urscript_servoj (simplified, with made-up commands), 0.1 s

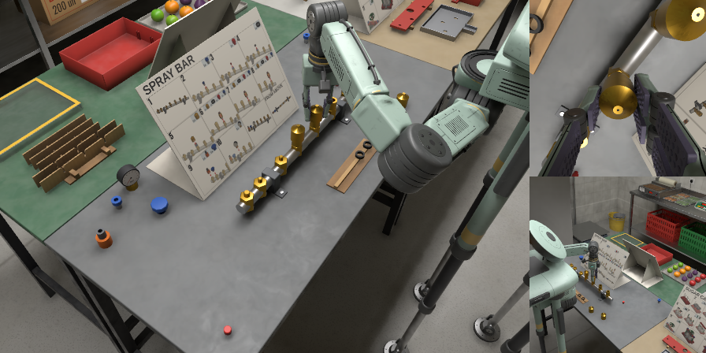R joints -89 104 67 124 -114 -100 15, 555 146 108, 0 0 -100, 82 58 0, 32. Torso joints 619. Base. Camera 177 935 830, 37 -55 -75, -83 -56 0
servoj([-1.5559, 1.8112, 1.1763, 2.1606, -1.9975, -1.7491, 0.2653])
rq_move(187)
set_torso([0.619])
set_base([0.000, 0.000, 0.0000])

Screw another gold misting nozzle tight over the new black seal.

servoj([-1.5620, 1.8122, 1.1734, 2.1628, -2.0005, -1.7506, 0.7363])
rq_move(207)
set_base([0.000, 0.000, 0.0002])
